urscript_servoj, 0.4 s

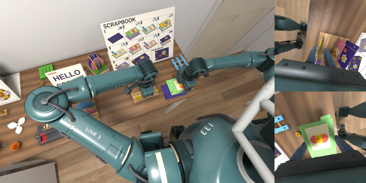R joints 87 26 -97 112 -98 83 -10, 382 -51 930, 4 1 -100, -99 -12 -4, 93. L joints 116 51 -115 129 -80 76 -5, 345 184 1002, 1 0 -100, 98 20 1, 26. Torso joints 416. Base. Camera 125 271 1596, 35 -10 -93, -17 -98 4
servoj([1.5161, 0.4593, -1.6883, 1.9633, -1.7122, 1.4486, -0.1752]) # right
rq_move(40) # right
servoj([2.0313, 0.8874, -2.0145, 2.2558, -1.4001, 1.3345, -0.0878]) # left
rq_move(194) # left
set_torso([0.416])
set_base([0.000, 0.000, 0.0000])

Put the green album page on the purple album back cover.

servoj([1.4678, 0.4503, -1.7154, 1.9191, -1.7262, 1.4245, -0.1972]) # right
rq_move(70) # right
servoj([2.0235, 0.8838, -2.0176, 2.2553, -1.4060, 1.3298, -0.0851]) # left
